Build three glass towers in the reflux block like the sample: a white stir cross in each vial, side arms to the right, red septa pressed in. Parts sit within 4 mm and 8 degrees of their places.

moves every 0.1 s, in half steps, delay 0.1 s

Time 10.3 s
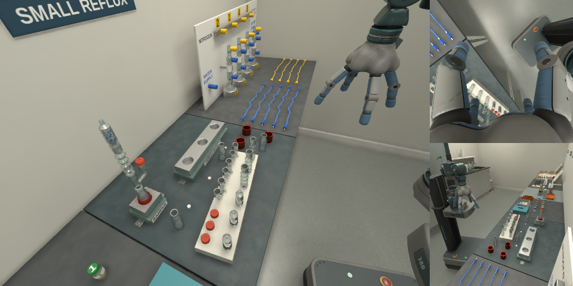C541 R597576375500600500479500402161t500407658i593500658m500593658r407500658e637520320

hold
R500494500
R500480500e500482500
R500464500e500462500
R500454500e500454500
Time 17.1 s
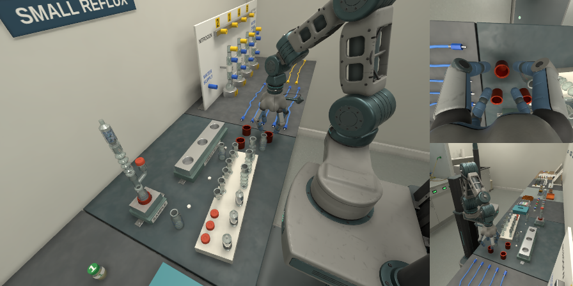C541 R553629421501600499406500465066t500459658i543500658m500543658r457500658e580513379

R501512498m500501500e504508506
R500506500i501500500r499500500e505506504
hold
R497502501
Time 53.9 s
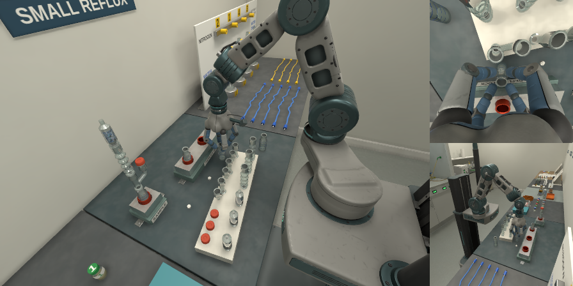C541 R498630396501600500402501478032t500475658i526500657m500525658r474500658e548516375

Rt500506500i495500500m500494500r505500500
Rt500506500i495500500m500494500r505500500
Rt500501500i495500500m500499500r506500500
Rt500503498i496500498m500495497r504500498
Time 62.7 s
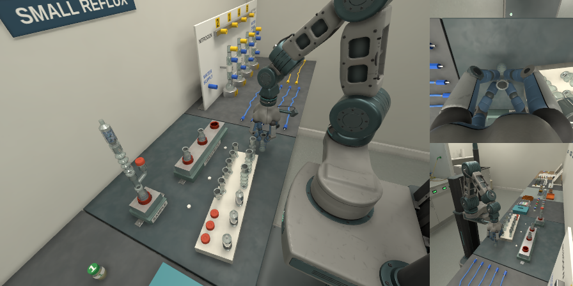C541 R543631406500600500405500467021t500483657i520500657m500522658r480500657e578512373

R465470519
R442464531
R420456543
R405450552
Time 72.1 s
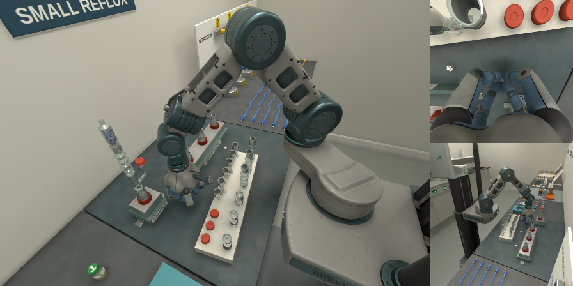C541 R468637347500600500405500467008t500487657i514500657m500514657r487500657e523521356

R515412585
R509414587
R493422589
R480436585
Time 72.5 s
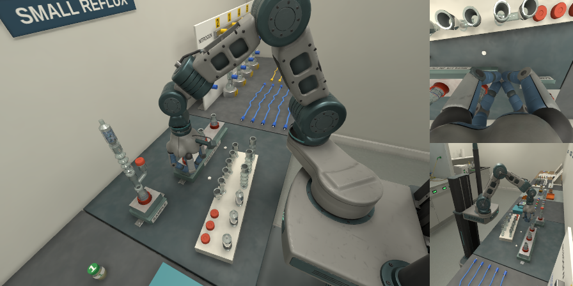C541 R471620363499600500405499467008t500487657i514500657m500514657r487500657e532516363

R471462575
R470486559
R478508534
R490522513
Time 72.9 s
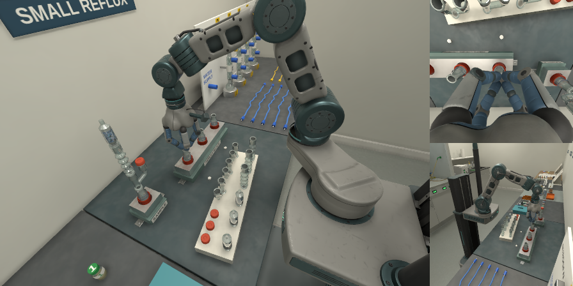C541 R466611379500600499405500467008t500487657i514500657m500514657r487500657e531517368

R497520503
R500510500
R500504500
hold
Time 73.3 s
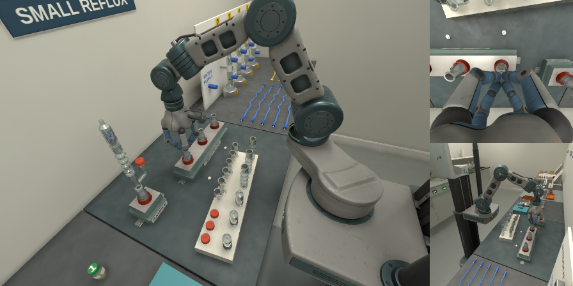C541 R465615381500600500406500467008t500487657i514500657m500514657r487500657e529519369

hold
hold
Rt500502500i497500499m500497499r503500499
Rt500501500i499500500m500501500r499500500
R500502500t500498500i502500500m500502500r498500500
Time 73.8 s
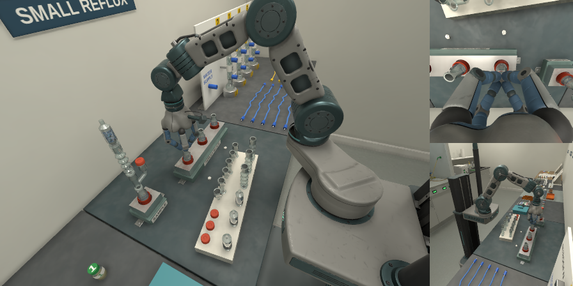C541 R465615381500600500405500467009t500487657i514500657m500514657r486500657e529519369

R500500500t500496500i504500500m500504500r496500500e504506502
R501488498t500489500i510500500m500509500r490500500
R506478496m500508500
R530480483i506500500
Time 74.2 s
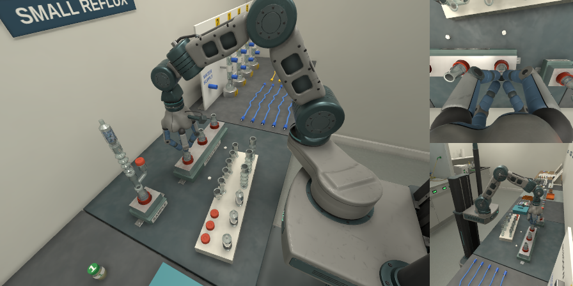C541 R465614380500600500405500467018t500482658i518500658m500519657r482500657e530519369

R557494466
R573510458500498500500
R574530456500496500500
R559562465498494499500
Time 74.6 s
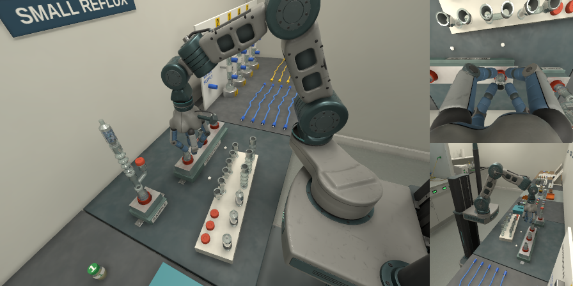C541 R475612374500600500406500467030t500476658i524500658m500524657r475500658e539515366

R541588477
R521590487501496498500
R510578493
R506558496500498500500
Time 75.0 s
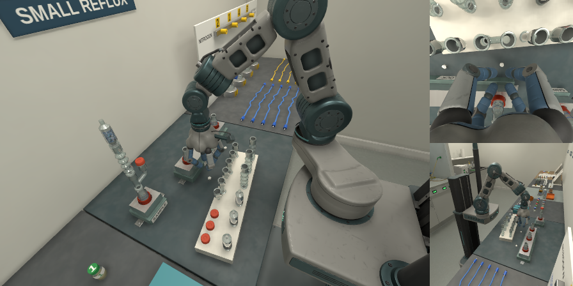C541 R485629369500600500407500464030t500475658i524500658m500524657r475500658e539516365

R503542499
R500524500
R500514500
R500506500
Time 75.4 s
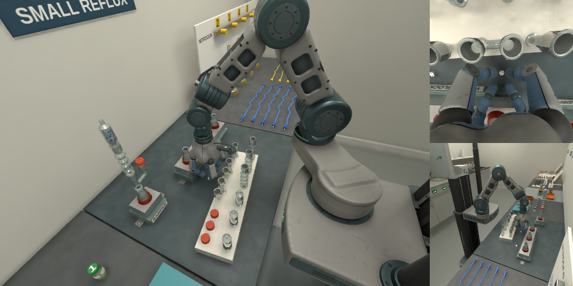C541 R485639368500600500407500463030t500475658i524500658m500524657r475500658e533519365

hold
R500502500
hold
R500502500
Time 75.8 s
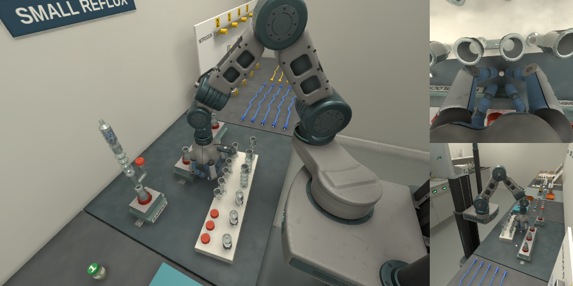C541 R485640368500600500407500463030t500475658i524500658m500524657r475500658e532520365

hold
hold
hold
R500516500t500505500i495500500m500496500r505500500e499512502
R500532500e486522502
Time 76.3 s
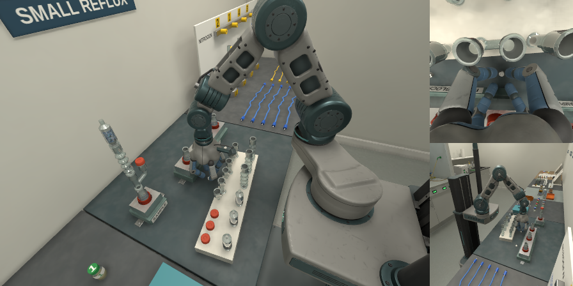C541 R485640368500600500407500463030t500475658i524500658m500524657r475500658e532520365

R500536500t500505500i495500500m500496500r505500500e478518501
R498528499t500505500i495500500m500495500r505500500
R498516499t500505500i495500500r505500500
Rt500505500i495500500m500496500r505500500
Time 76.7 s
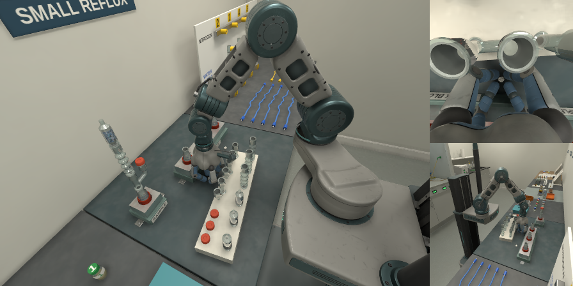C541 R485646368500600500407500463019t500482658i519500657m500520657r481500657e528523366

Rt500505500i495500500m500495500r505500500
Rt500505500i495500500r505500500
Rt500500499i501500500m500495500r500500499
Rt500503499i496500498m500496498r504500498
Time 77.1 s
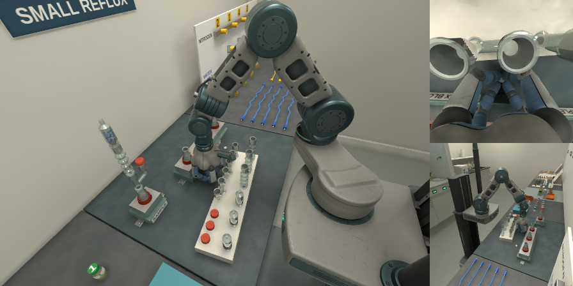C541 R485646368500600500407500463010t500487658i514500658m500516658r486500658e528523366

Rt500504497i494500496m500494496r507500496
R504504502m500496497r507500497
R502494501t500504498i494500497
R501478503
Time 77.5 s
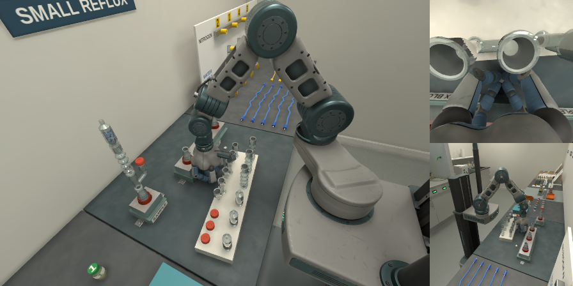C541 R485646368500600500407500463009t500487657i514500657m500515657r486500657e528523366

R498452514
R498430530
R501414551500502500500
R506408570500504500500
